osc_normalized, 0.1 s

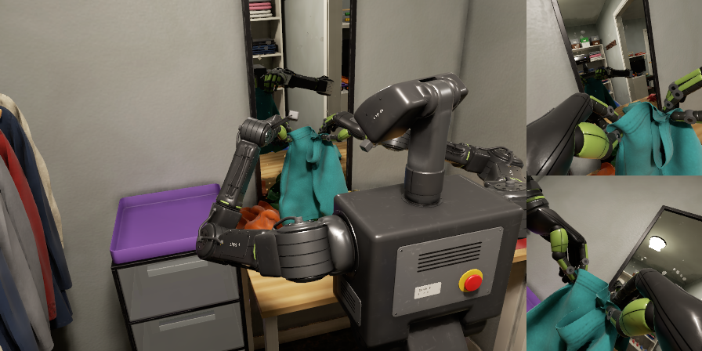R 555 -25 1192, 66 46 -59, 49 33 80, 0, tips 18 47 121, 15 62 126, 4 56 125, -13 52 122, -28 53 109. L 570 86 1190, 36 -56 -75, -86 10 -49, 0, tips 20 -50 120, 29 -58 127, 4 -51 124, -12 -49 122, -27 -51 109. Base. Camera -544 412 1580, 90 -19 -40, -24 -97 -6

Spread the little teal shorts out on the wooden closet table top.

[0.000, 0.008, -0.009, -0.015, 0.020, 0.000, 1.00, 0.000, 0.000, 0.000, 0.000, 0.000, 0.000, 0.000, 0.000, 0.000, 0.000, 0.000, 0.000, 0.000, 0.000, 0.000, -0.003, 0.020, 0.015, 0.073, -0.055, -0.028, 1.00, 0.000, 0.000, 0.000, 0.000, 0.000, 0.000, 0.000, 0.000, 0.000, 0.000, 0.000, 0.000, 0.000, 0.000, 0.000, 0.000, 0.000, 0.000]
